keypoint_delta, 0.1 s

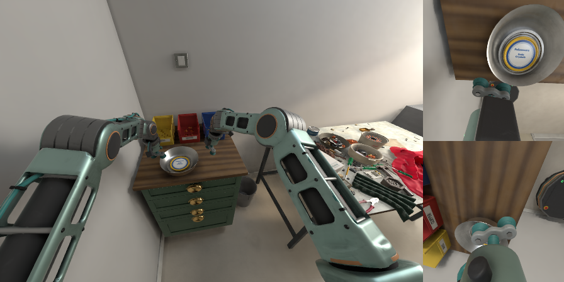R -6 516 597, -22 97 11, 52 21 -83, 40. L -274 510 540, 1 99 15, 100 -1 -4, 40. Camera 1544, 0 61 80, 100 0 0

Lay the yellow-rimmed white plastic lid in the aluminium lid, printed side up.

done
